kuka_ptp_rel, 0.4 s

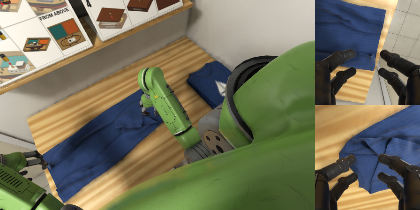R joints -4 -41 68 85 125 141 52, 384 -180 946, 5 -1 -100, 23 97 0, 36, tips 18 -27 147, 18 26 147, -18 26 147, -18 -26 146. L joints 27 -43 86 74 109 161 9, 361 341 1009, 0 0 -100, -29 96 0, 41, tips 19 29 147, 18 -29 147, -18 -28 147, -18 29 147. Torso joints 790. Base. Camera 87 -32 1617, 40 -24 -89, -51 -86 0

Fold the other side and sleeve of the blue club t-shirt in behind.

R: PTP_REL {A1 -2.20, A2 7.68, A3 -0.97, A4 -6.74, A5 -0.26, A6 0.51, A7 0.51}
R: GRIP(36.7)
L: PTP_REL {A1 0.05, A2 0.18, A3 -0.07, A4 -0.14, A5 0.04, A6 -0.03, A7 -0.01}
L: GRIP(41.4)
SET_base({forward -27.1, left -6.1, turn_left -1.29})
